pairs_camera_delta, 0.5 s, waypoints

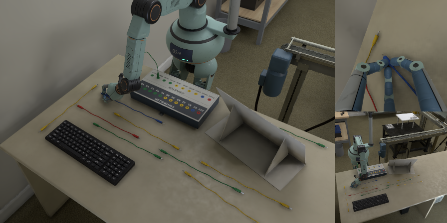R -325 -85 1678, -61 17 78, 56 78 27, 12, tips 0 -16 147, 14 -2 143, -13 -1 143. Base. Camera 1147, 0 -70 -71

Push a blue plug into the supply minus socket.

position x=-2 y=+8 z=+11 rotation rx=+0.1 ry=+0.2 rz=-0.2 grip=-7 thumb thumb_x=+0 thumb_y=+0 thumb_z=+0 index index_x=-15 index_y=+1 index_z=-4 middle middle_x=+14 middle_y=+0 middle_z=-4
